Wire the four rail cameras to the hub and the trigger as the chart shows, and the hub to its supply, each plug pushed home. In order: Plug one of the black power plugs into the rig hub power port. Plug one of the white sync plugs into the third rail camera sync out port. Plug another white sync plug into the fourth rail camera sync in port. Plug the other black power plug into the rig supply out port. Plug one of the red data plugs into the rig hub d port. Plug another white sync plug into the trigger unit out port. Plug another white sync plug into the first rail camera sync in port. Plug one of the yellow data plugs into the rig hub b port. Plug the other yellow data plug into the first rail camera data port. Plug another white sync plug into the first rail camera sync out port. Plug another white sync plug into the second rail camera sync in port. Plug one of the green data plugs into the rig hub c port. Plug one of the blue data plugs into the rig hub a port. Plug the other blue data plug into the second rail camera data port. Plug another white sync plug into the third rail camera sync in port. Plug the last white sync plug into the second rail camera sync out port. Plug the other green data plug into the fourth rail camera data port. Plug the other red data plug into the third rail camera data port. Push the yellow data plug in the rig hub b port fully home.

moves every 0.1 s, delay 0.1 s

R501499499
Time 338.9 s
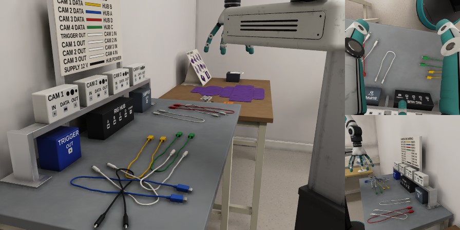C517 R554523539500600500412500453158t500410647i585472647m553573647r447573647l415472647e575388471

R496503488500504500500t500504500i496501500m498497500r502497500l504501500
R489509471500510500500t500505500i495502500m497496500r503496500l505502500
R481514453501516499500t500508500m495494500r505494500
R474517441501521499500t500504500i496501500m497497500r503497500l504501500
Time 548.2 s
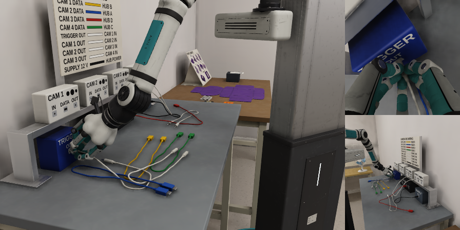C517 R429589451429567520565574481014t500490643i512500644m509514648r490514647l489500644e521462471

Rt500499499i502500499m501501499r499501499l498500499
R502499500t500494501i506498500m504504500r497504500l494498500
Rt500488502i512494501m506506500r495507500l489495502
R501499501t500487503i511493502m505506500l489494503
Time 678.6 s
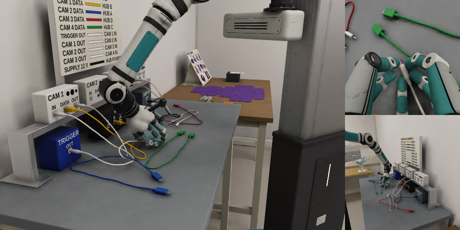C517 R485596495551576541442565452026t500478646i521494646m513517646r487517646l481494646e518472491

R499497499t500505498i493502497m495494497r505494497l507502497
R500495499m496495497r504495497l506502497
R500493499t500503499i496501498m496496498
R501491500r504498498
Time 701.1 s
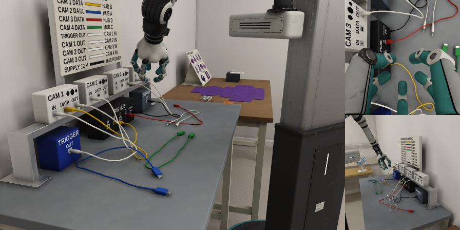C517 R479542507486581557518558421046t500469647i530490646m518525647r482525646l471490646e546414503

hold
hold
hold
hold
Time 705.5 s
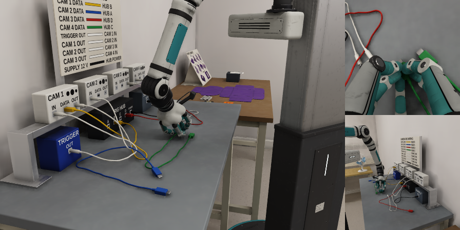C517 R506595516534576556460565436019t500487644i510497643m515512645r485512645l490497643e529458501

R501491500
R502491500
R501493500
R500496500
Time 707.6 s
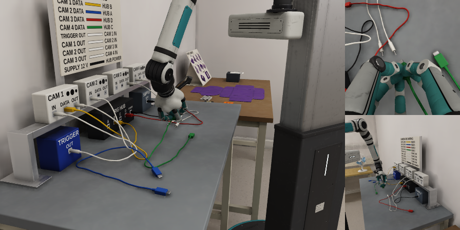C517 R500581518516575564481566427015t500489642i506499641m514510644r486510644l494499641e532445500

R477492507505464500500
R478497508505464501500r514490490
R479499509505465502500
R479500509504466502500
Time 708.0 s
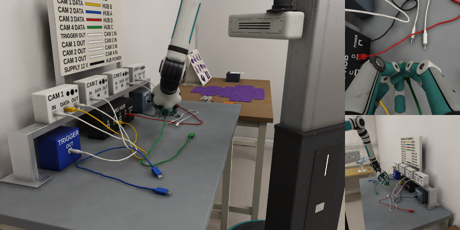C517 R489578521481570568519571432014t500489642i506499640m514510644r486510644l494499641e535440497

R480500509504467503500
R481500509504469503500
R481501509503470503500
R480502509502470504500
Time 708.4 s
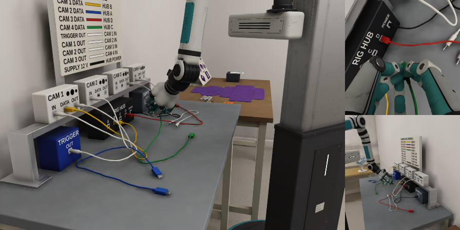C517 R479578524449566556544576452014t500489642i506499640m514510644r486509644l494499641e534438499

R478504510502471504500
R476506511501472504500
R473510511501478503500
R471515511500484502500
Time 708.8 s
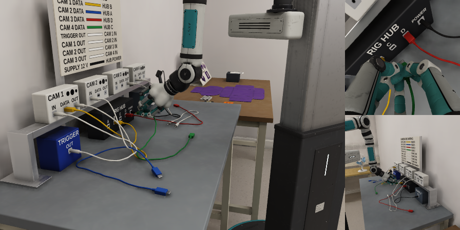C517 R468580527428562532556579475014t500489642i506499640m514509644r486509643l494499641e529440510

R476514509500491501500i491502494
R484510507500496501500
R491506503499498501500
R495503503
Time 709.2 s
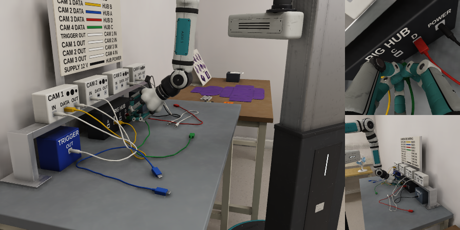C517 R459586530424560524558580482014t500489642i506499640m514509644r486509643l494499641e525447519

R498501502
hold
hold
hold
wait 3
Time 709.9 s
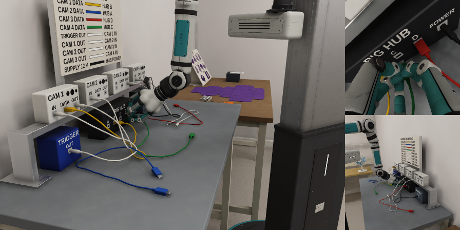C517 R458587531424560523558580482014t500489642i506499640m514509644r486509643l494499641e524449520

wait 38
R499500500501500503500
R496500500502501505500
R496500500502502506500
R497499501502502505500
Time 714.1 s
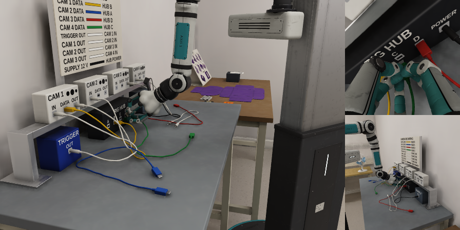C517 R456587531421556525554583483014t500489642i506499640m514509644r486509643l494499641e524451519

R498500501
R498499501500500501500
hold
hold
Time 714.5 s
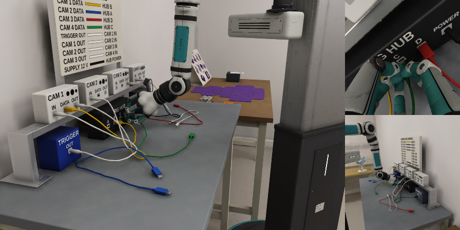C517 R455587531420554526551584483014t500489642i506499640m514509644r486509643l494499641e524453519

R501499500
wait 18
R500499500
R499499501
R499499501
R498499501
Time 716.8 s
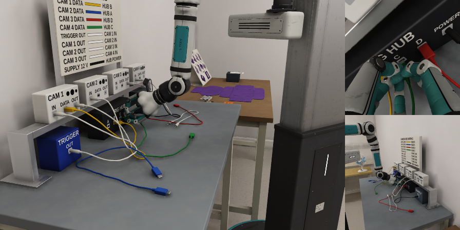C517 R454587531420554526551584483014t500489642i506499640m514509644r486509643l494499641e524453519

hold
hold
hold
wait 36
R498500501
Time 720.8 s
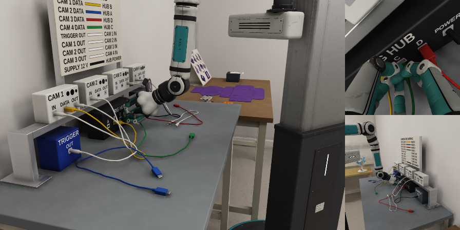C517 R454587531420554526551584483014t500489642i506499640m514510644r486509643l494499641e524453519

R496500501
R496501501
R495501501
R495500501
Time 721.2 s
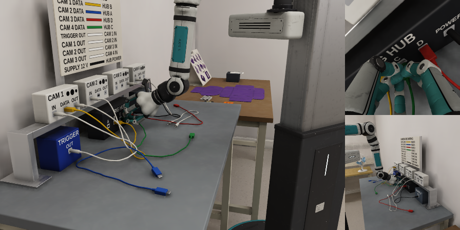C517 R453587531420554526551584483014t500489642i506499640m514510643r486509643l494499641e524454519

R495499501m488489491r514491491
R495498501t500503498i496500497m490492494r512494494l505500497
R496498501t500495502i506497503m494501500r506501500l494497503
R498497502500500500500t500487504i516493506m499510503r498508503l484494506
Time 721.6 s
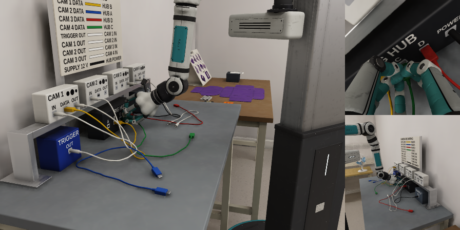C517 R453587531420554526551584483015t500489642i506499640m515509644r486510643l494499641e524454519

R500498502499500499500t500491504i513495506m498508503r500506503l487495506
R505500500499499497500t500491503i513496504m501509502r499509502l487496504
R507501499499499495500t500492501i510497502m502511501r498511501l490497501
R507502498498499493500t500493500m502511500r498512500l492497500
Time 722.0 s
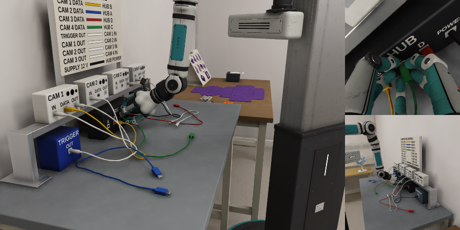C517 R453587531421557525554582482032t500477647i521493646m516518647r483517647l479493647e524453520

R505502499497499492500i505498500m501506500r499510500
R505502500497499492500m501500500r500502500
R504501500498499494500r501498500
R503501500499499497500r501496500
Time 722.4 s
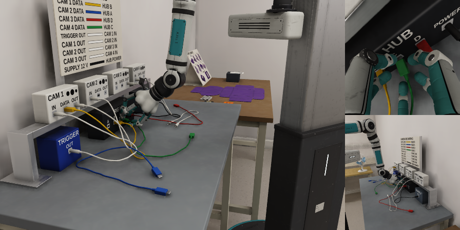C517 R455589531428566522563575480045t500471646i527491646m517525647r482527647l473491646e524449521

Rm500498500
Rm500499500
hold
R501500500t500501500i499500500m499498500r501498500l501500500
R501505497t500505500i495502500m497495500r503495500l505502500
R501510495t500508500i492503500m496494500r504494500l508503500
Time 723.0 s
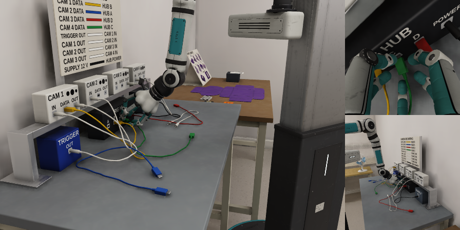C517 R455589531429567521564574480042t500471646i527491646m517523647r483523647l472491646e524448522

R500508496t500510500i490503500m494493499r505493499l510503500
R498503498t500510500i490503500m496495499l508505500
R498501500t500498500i495502500m496496500r503495500l503503501
R498501501500500499500i500500499m497496500r503496500l503502500
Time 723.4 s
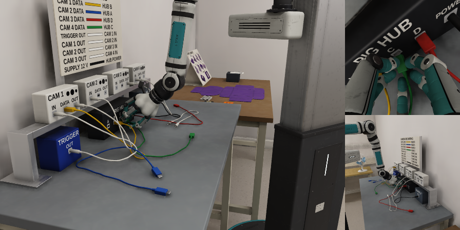C517 R455592529428567521563575480025t500480647i519494647m512516646r488516646l483493646e524451521

R498500502
R499496502t500506499i493501497m498497498r502498498l503501498
R500494503t500510497i489502496m497496496r503496496l505502497
R500493503m497495496r503496496l506502496
